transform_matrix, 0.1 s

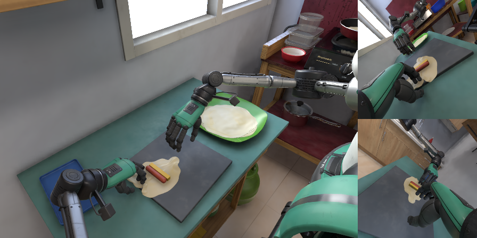R 487 9 67, 0 20 -98, 0 98 20, 62, tips 15 8 124, 21 85 125, 4 85 126, -12 86 122, -27 88 109. L 511 204 21, 1 -30 -95, -3 95 -30, 21, tips 15 -29 124, 23 -66 125, 6 -66 125, -10 -40 66, -21 -39 60. Base. Camera 150 411 611, 51 -57 -65, -74 -67 0
right matrix: -1.000 0.001 0.003 0.487 0.001 0.979 0.203 0.009 -0.003 0.203 -0.979 0.067; gripper: 0.062; thumb: 0.015 0.008 0.124; index: 0.021 0.085 0.125; middle: 0.004 0.085 0.126; ring: -0.012 0.086 0.122; little: -0.027 0.088 0.109
left matrix: -0.999 -0.033 0.009 0.511 -0.034 0.953 -0.301 0.204 0.001 -0.301 -0.954 0.021; gripper: 0.021; thumb: 0.015 -0.029 0.124; index: 0.023 -0.066 0.125; middle: 0.006 -0.066 0.125; ring: -0.010 -0.040 0.066; little: -0.021 -0.039 0.060
base: 0.000 0.000 0.000

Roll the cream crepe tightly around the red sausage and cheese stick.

right index: 0.021 0.086 0.125; middle: 0.004 0.086 0.126; little: -0.028 0.087 0.109
left matrix: -0.999 -0.033 0.009 0.511 -0.034 0.933 -0.359 0.203 0.003 -0.359 -0.933 0.021; gripper: 0.014; thumb: 0.015 -0.034 0.124; index: 0.023 -0.061 0.125; middle: 0.006 -0.062 0.126; ring: -0.010 -0.039 0.066
